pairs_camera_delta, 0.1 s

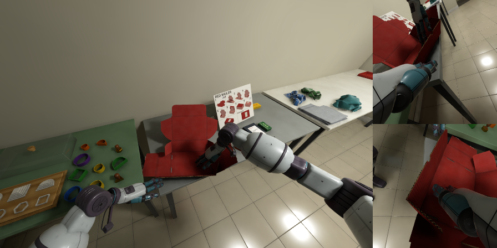R 192 241 762, 41 71 58, -90 24 35, 35, tips 72 128 92, 38 177 119, 6 190 125. L -232 393 634, -2 75 66, -73 44 -52, 35, tips 72 -128 92, 37 -178 119, 6 -189 126. Base. Head 0 42. Camera 1515, 0 -74 -67

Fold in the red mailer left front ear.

R: position x=+1 y=+3 z=+3 rotation rx=-0.6 ry=+1.1 rz=-1.4 grip=-1 thumb thumb_x=+0 thumb_y=+0 thumb_z=+0 middle middle_x=+0 middle_y=-2 middle_z=+2 | L: position x=-7 y=-9 z=+6 rotation rx=+0.2 ry=+1.7 rz=+0.1 grip=-1 thumb thumb_x=+0 thumb_y=+0 thumb_z=+0 index index_x=+0 index_y=+0 index_z=+0 middle middle_x=+0 middle_y=+1 middle_z=+1 | base forward=+0 left=+0 turn_left=+0.0
